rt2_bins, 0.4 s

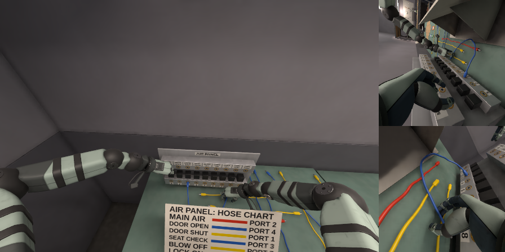R 511 -175 835, 8 -2 -100, 21 98 0, 29, tips 13 19 105, 20 60 105, 5 61 105, -8 34 56. L 507 159 1052, 50 0 -86, -1 100 0, 16, tips 12 -19 104, 13 -60 106, 5 -36 62, -9 -34 55. Base. Camera 143 10 1595, 81 9 -58, 11 -99 0

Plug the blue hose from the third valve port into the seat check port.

0 129 120 128 128 128 124 162 128 128 128 128 128 128 128 128 128 128 128 128 128 128 128 128 128 128 204 128 128 128 128 128 128 128 128 128 128 128 128 128 128 128
